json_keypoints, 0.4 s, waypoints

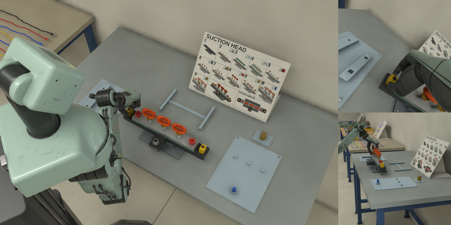R 314 446 100, 0 0 -100, 85 52 0, 11, tips 22 35 148, 22 76 150, 8 54 75, -14 51 68. Base. Camera 104 -464 1326, 24 54 -81, 89 -45 -4
{"arm": {"points": [314.0, 446.8, 220.2, 301.1, 438.4, 100.2, 327.4, 454.5, 100.2], "thumb": [22.0, 34.9, 148.4], "index": [21.7, 76.0, 149.9], "middle": [8.1, 53.7, 75.4], "ring": [-14.3, 51.4, 67.6]}, "base": [0.0, 0.0, 0.000]}

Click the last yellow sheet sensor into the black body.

{"arm": {"points": [314.8, 446.3, 219.2, 301.4, 437.6, 99.2, 329.0, 454.5, 99.2], "thumb": [22.0, 33.9, 148.4], "index": [21.5, 78.4, 150.3], "middle": [8.0, 53.8, 75.3], "ring": [-14.3, 51.4, 67.5]}}
